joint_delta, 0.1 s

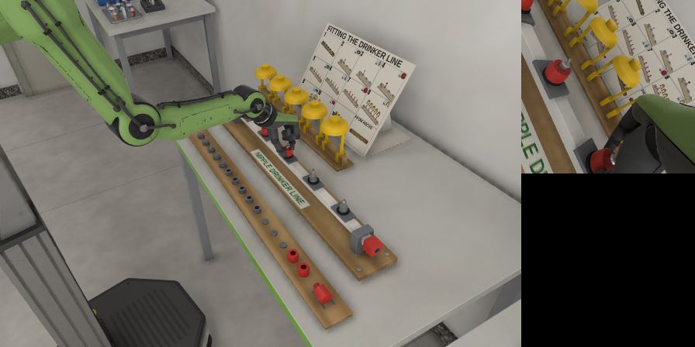R joints 13 5 69 -43 -18, 564 -220 99, 6 -26 -96, 97 23 0, 11, tips 15 28 124, 15 65 125, 7 44 63, -10 42 56. Torso joints 937. Base. Camera -48 -939 786, 45 63 -63, 78 -62 -7

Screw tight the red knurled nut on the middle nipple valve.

R508505495482586489t503518495i503481494m500501499r500500500 B500500500
